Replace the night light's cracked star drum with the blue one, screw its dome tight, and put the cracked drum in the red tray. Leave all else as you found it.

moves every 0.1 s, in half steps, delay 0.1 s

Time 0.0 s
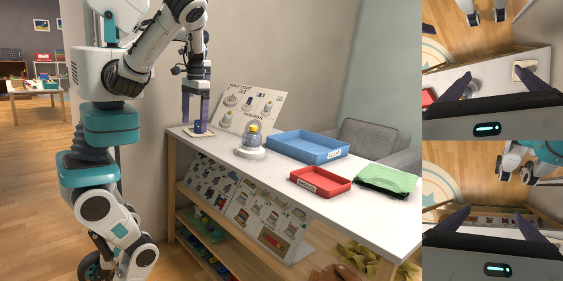C518 R486568497500600500448500585128e482471427 L486553565500600500448500585128e423481605

hold
B500500498
B500500491
B500500482
B500500473
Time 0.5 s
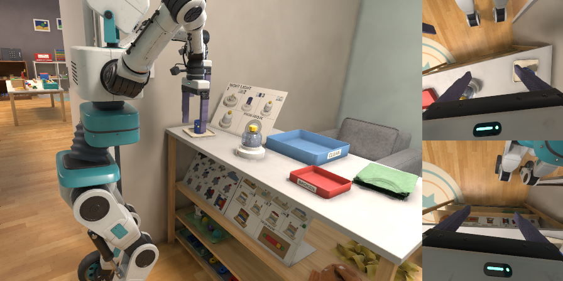C518 R486568495500600500450500586128e481471426 L487553564500600500450500586128e424481605

R500500498 L500500498 B500500465
B500500458
B500500450
B500500443
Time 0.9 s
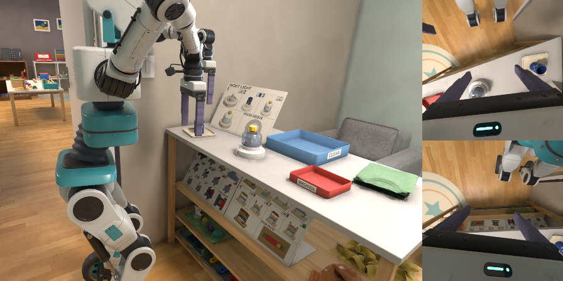C518 R484568484500600500460500592128e473471417 L493553552500600500460500592128e434481601

L500500498 B500500438
B500500433
B500500428
B500500425
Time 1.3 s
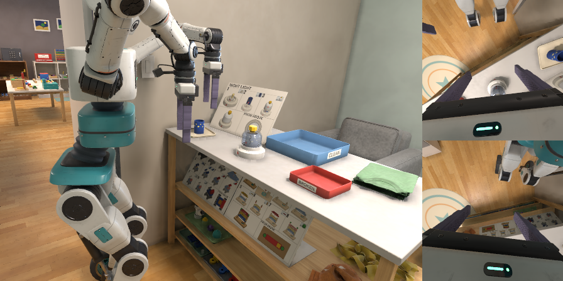C518 R478568466500600500479500598128e454471404 L501553531500600500479500598128e452481592

R498500498 B500500423
B500500421
R500500500 B500500420
B500500421
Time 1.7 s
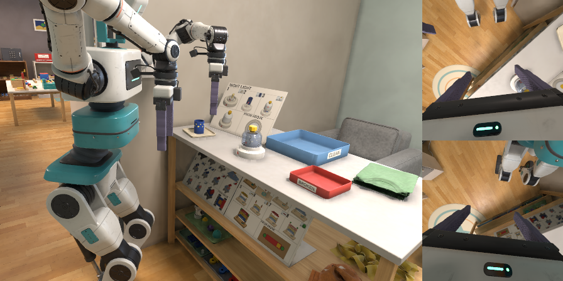C518 R468568449500600500501500600128e428471392 L504553508500600500500500600128e471481575

B500500423
B500500426
B500500429
B500500433
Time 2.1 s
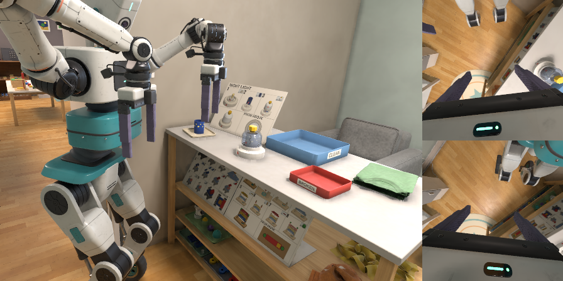C518 R450568431500600500527500596128e399471387 L500553478500600500527500596128e485481555

B500500438
B500500444
B500500451
B500500458
